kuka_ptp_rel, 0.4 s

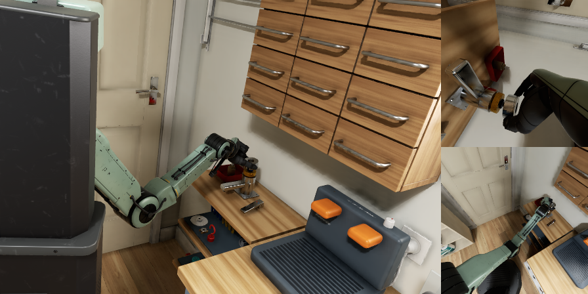R joints 49 30 85 9 -46 -82, 598 -599 141, 12 -89 -45, 99 14 0, 33, tips 19 20 149, 19 90 150, 8 54 76, -14 52 67. Torso joints 553. Base. Camera -593 -187 701, 90 -21 -38, -16 -97 16

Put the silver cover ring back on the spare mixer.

PTP_REL {A1 -1.32, A2 -0.49, A3 -2.24, A4 -5.94, A5 3.53, A6 6.10}
GRIP(18.4)
SET_thumb({thumb_x 0.0, thumb_y 0.7, thumb_z -1.0})
